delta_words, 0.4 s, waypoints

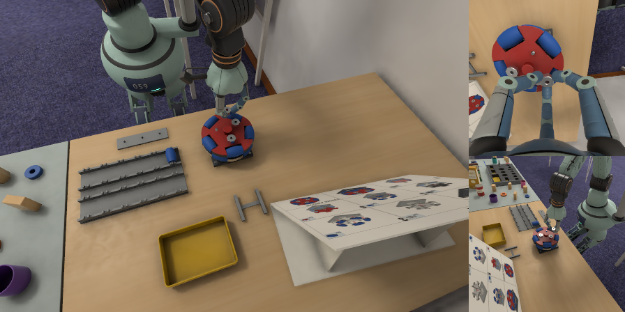R -8 451 408, 0 100 0, 35 0 94, 17, tips 0 -16 147, 15 9 146, -15 9 147. Base. Camera 572, 2 86 50, 100 -3 0

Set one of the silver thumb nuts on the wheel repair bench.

R right 37 down 6 away 41 cw 50 tipleft 1 close 15t500516491i481489488m521487487 B500500500
